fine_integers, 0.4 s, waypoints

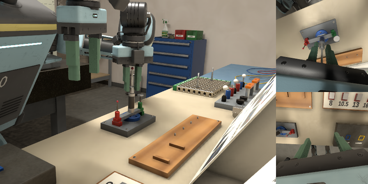R 440 -131 212, 0 0 -100, 0 -100 0, 70. L 455 124 122, 0 -1 -100, 73 68 0, 22. Camera 696 -588 310, -29 92 -26, 95 31 4
44011,-13059,21227,-31384,58,-42,6997,45503,12370,12180,12584,28747,-71,2228

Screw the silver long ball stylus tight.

44009,-13062,21226,-31383,57,-42,6997,45499,12371,12145,12520,28781,-84,1828
